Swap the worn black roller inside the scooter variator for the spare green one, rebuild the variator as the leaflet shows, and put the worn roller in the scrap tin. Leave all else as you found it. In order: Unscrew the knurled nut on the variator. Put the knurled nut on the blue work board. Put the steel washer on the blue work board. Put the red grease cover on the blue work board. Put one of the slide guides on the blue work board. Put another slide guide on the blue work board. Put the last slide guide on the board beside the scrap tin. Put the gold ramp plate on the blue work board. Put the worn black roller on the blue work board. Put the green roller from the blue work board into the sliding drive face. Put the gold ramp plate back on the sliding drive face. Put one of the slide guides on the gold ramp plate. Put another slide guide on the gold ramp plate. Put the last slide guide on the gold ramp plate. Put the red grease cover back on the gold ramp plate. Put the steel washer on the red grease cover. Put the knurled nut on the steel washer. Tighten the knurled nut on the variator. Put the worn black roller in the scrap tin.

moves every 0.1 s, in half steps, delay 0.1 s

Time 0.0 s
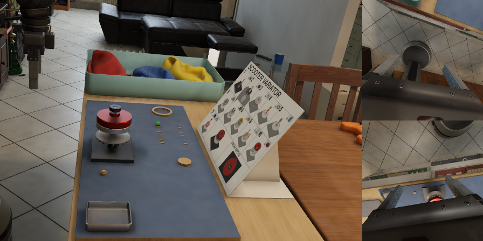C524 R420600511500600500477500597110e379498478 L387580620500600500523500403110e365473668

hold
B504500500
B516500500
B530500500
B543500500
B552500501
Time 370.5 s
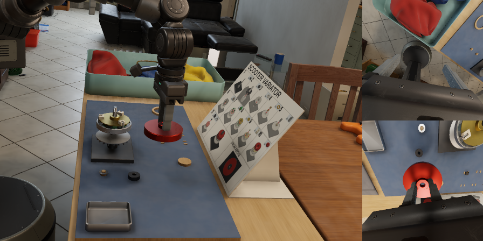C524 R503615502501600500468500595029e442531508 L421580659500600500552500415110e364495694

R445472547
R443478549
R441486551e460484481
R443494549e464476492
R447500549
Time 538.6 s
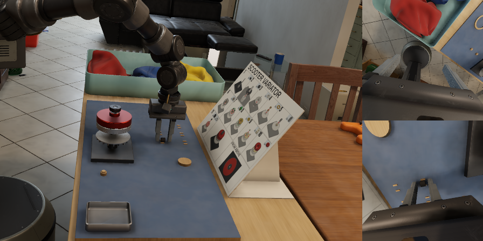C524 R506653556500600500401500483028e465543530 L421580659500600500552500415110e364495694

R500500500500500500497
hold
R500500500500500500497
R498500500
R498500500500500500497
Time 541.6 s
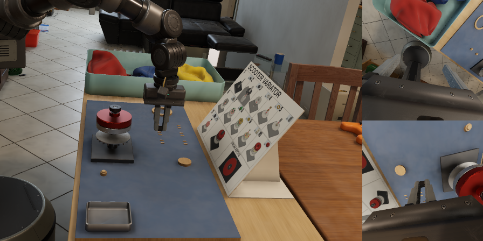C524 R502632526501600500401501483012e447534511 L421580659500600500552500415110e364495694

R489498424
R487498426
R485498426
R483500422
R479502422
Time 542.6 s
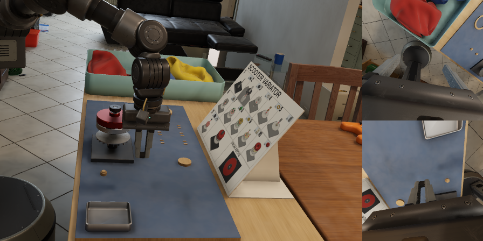C524 R493632485501600500401501483012e434537498 L421580659500600500552500415110e364495694

R477504434
R477502434
R477502434
R479502436
R479504438
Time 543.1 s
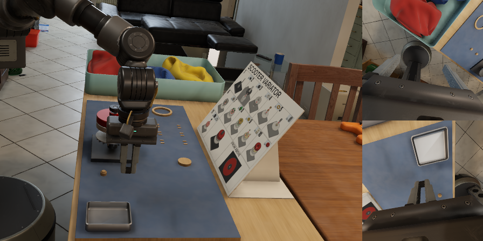C524 R486633467501600500401501483012e431539494 L421580659500600500552500415110e364495694

R479506442
R479514448
R481522456
R488534468
R494542482
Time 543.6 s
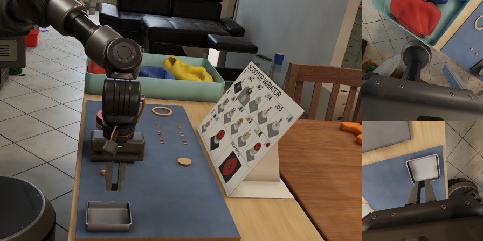C524 R480636452501600500401501483012e431545492 L421580659500600500552500415110e364495694

R498542492
R498538498
R498534502
R498530502
R498524502
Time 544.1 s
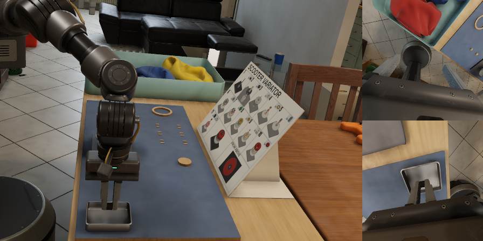C524 R479647450500600500401500483012e432552490 L421580659500600500552500415110e364495694

R500518502
R500512500
R500508498
hold
R500502500
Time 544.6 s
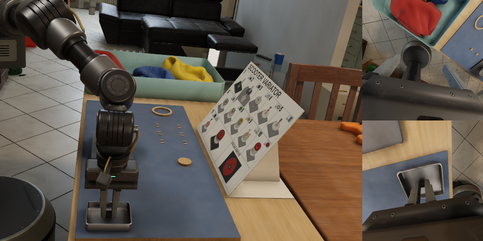C524 R479652450500600500401500483012e433555489 L421580659500600500552500415110e364495694

hold
hold
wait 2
R500502500
hold
R500502500
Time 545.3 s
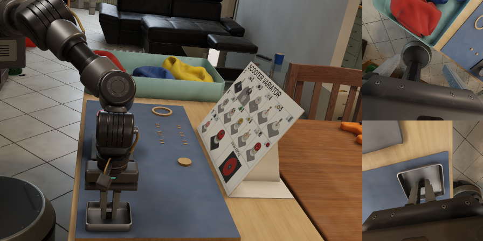C524 R479653450501600500401501483012e433556489 L421580659500600500552500415110e364495694

R500502500
R500504502
R500500500
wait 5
R498498502500500500516
hold
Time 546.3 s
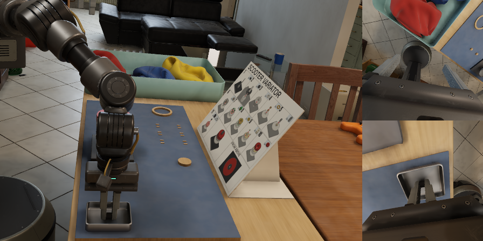C524 R479653450501600500401501483012e433556489 L421580659500600500552500415110e364495694

hold
hold
R500498500
R500494500
R500488500
R500480500
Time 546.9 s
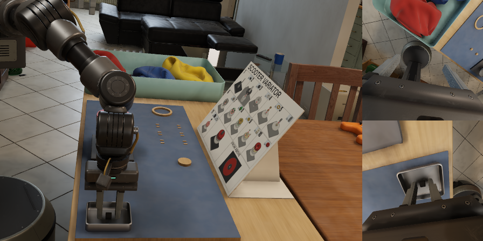C524 R479652450500600500401500483028e433556489 L421580659500600500552500415110e364495694

R500474500
R498468500
R498464500
R498456500
R498446500
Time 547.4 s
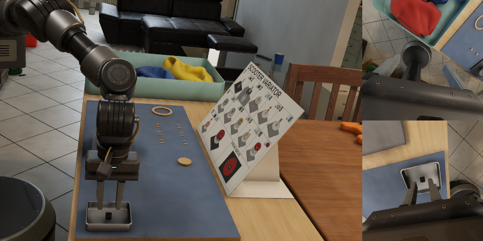C524 R479645450501600500401501483028e432551490 L421580659500600500552500415110e364495694

R498438502
R494434506500500500505
R484430510
R474430514500500502507
R464436518
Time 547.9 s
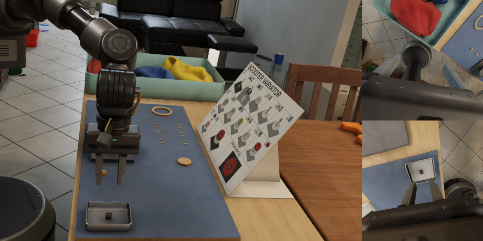C524 R478629451501600500401500483033e429539493 L421580659500600500552500415110e364495694

R454442523502500500506
R448448525
R446454527500500500506
R448458527
R454460525500500502506
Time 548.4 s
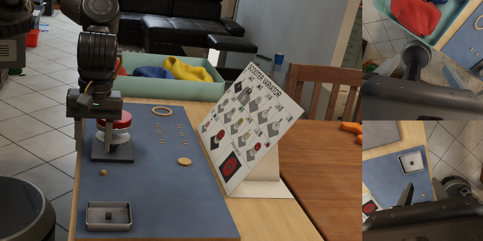C524 R466614457501600500401501483048e414524494 L421580659500600500552500415110e364495694

R458464521
R462466518502500500506
R468472516
R474480512
R486490506
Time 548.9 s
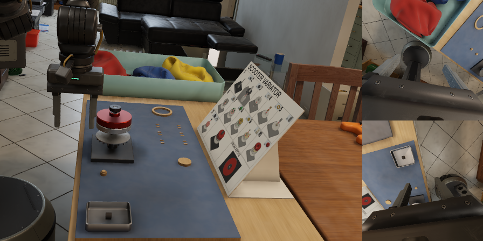C524 R455604462501600500401501483060e402516497 L421580659500600500552500415110e364495694

R498496502
hold
hold
hold
hold
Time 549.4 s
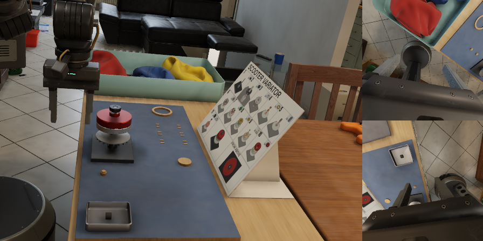C524 R454603463500600500401500483060e400514497 L421580659500600500552500415110e364495694

hold
hold
hold
hold
hold
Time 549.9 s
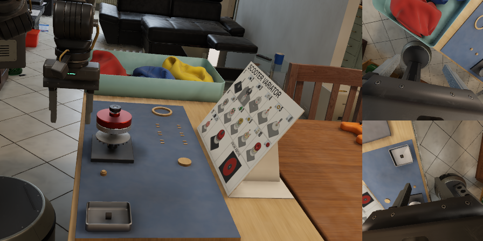C524 R454603463500600500401500483060e400514497 L421580659500600500552500415110e364495694

hold
hold
hold
hold
hold
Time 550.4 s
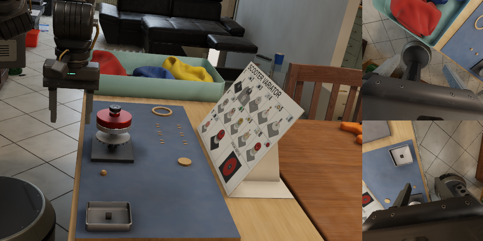C524 R453603463500600500401500483060e400514497 L421580659500600500552500415110e364495694

done
